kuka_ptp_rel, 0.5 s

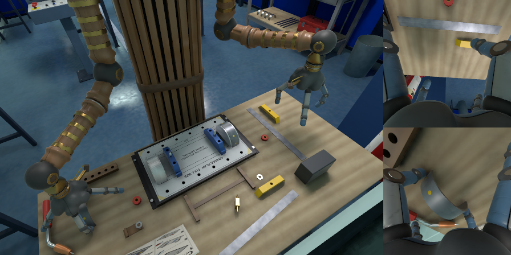R joints -29 3 60 84 -3 -86 -45, 494 -451 19, 0 1 -100, 97 26 0, 135, tips 0 -78 179, 146 0 157, 0 76 179, -146 0 157. L joints -7 -20 45 116 14 -102 31, 300 523 153, 0 0 -100, -43 -90 0, 150, tips 0 85 179, 146 0 158, 0 -85 179, -146 0 158. Torso joints 694. Base. Camera 885 -69 813, -65 11 -75, 23 97 -6

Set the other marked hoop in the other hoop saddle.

R: GRIP(112.9)
R: SET_thumb({thumb_x 0.0, thumb_y 22.7, thumb_z -2.0})
R: SET_index({index_x -7.1, index_y 0.0, index_z 6.1})
R: SET_middle({middle_x 0.0, middle_y -29.0, middle_z -4.0})
R: SET_ring({ring_x 6.5, ring_y 0.1, ring_z 5.4})
L: GRIP(150.3)
